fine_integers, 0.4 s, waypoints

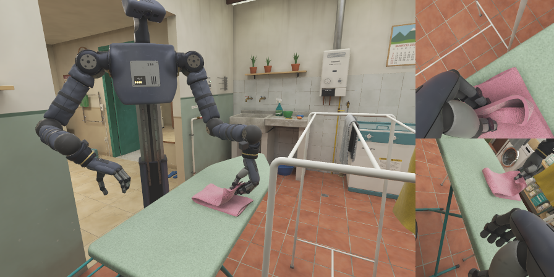R 379 -145 971, 1 8 -100, 0 100 8, 50, tips 15 14 124, 21 80 126, 4 79 126, -12 80 122, -28 82 109. L 467 296 937, -33 -56 -76, -58 -51 63, 6, tips 14 -31 127, 22 -52 126, 3 -51 126, -13 -47 122, -28 -49 110. Camera 1171 -4 1323, -94 26 -23, 27 96 -3
37875,-14451,97132,-16,31328,1308,4997,1482,1434,12445,2104,7956,12564,397,7905,12563,-1230,7975,12198,-2780,8202,10918,46653,29561,93741,22584,-9222,-1278,600,1397,-3059,12684,2163,-5238,12613,346,-5080,12563,-1276,-4737,12169,-2760,-4860,10955

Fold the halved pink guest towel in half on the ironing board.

37874,-14475,97127,-16,31331,1308,4998,1499,1402,12425,2015,7928,12526,400,7861,12525,-1227,7980,12194,-2857,8145,10956,47398,30952,92363,21956,-8886,-665,0,1628,-5099,12152,2073,-4529,12378,423,-4747,12416,-1265,-4728,12172,-2751,-4857,10956
